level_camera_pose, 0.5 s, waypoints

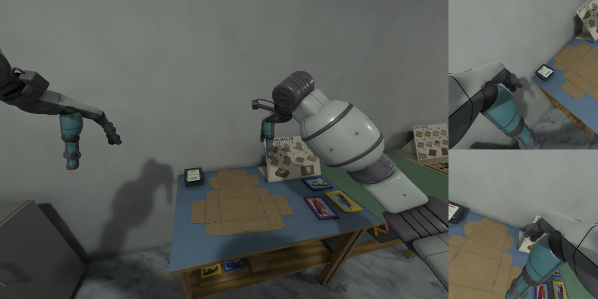R 177 268 557, 0 100 0, 9 0 100, 119, tips 21 -14 152, 30 130 154, 6 130 155. L -363 197 379, 0 100 0, -9 0 -100, 119, tips 21 14 152, 30 -130 154, 6 -130 154. Base. Head 5 27. Camera 678, 0 46 89, 100 0 0
R544567389500600500509500600119t500500500i500500500m500500500 L409549345500600500491500400119t500500500i500500500m500500500 B500500500 E500500

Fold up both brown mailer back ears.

R545567390 L410549345500600500491500400119 B556437567
